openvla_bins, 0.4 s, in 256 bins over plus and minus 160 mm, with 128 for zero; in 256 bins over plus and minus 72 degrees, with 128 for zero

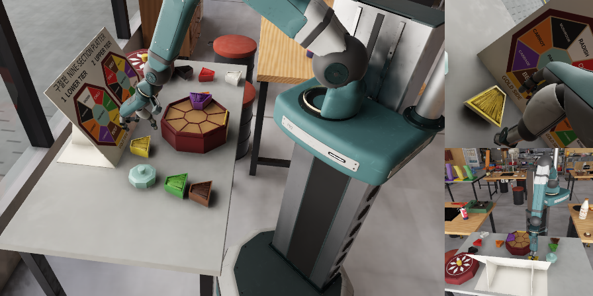R -261 -66 1118, 13 60 79, -99 6 12, 52, tips 15 1 125, 15 93 125, 6 43 74. Base. Camera 793, 3 -75 -67

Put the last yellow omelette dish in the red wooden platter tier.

123 140 129 130 124 122 138 128 128 128 128 128 128 128 128 128 128 128 128
